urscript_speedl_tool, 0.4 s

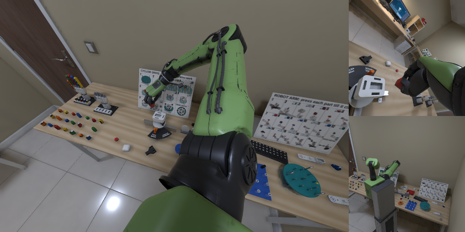R -133 469 501, -34 93 10, -71 -19 -68, 15, tips 16 31 125, 24 62 125, 6 61 125, -10 43 56. Base. Head -58 50. Camera 692, 0 77 64, 100 0 0

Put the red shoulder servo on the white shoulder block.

speedl(in_tool([0.056, -0.020, 0.023, 0.05, 0.22, -0.61]), a=5)
rq_move(253)
set_thumb([-0.002, 0.000, 0.000])
set_index([0.000, 0.000, 0.000])
set_middle([0.000, 0.000, 0.000])
set_ring([0.000, 0.000, 0.000])
set_base([0.000, 0.000, 0.000])
set_head([0.00, 0.00])
